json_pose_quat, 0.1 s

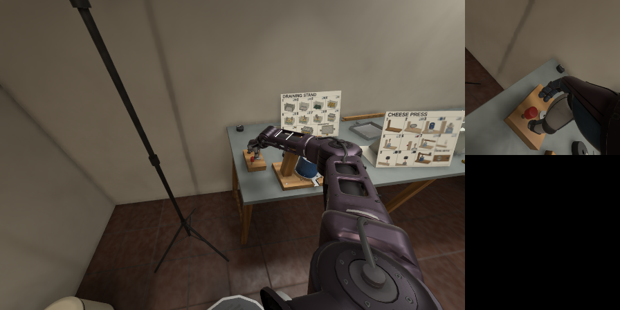R 585 -432 107, 0 0 -100, 98 -21 0, 46, tips 13 10 104, 20 68 105, 5 68 105, -8 34 56, -18 32 50. Base. Head -30 42. Camera 124 -45 637, 64 -37 -67, -50 -87 0
{"arm": {"position": [0.585, -0.432, 0.107], "rotation": [0.000, -0.777, -0.629, 0.000], "gripper": 0.046, "thumb": [0.013, 0.010, 0.104], "index": [0.020, 0.068, 0.105], "middle": [0.005, 0.068, 0.105], "ring": [-0.008, 0.034, 0.056], "little": [-0.018, 0.032, 0.050]}, "base": [0.000, 0.000, 0.000], "head": [-0.525, 0.732]}

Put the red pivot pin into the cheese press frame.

{"arm": {"position": [0.584, -0.432, 0.104], "index": [0.020, 0.069, 0.105], "middle": [0.005, 0.069, 0.105], "little": [-0.018, 0.032, 0.049]}}
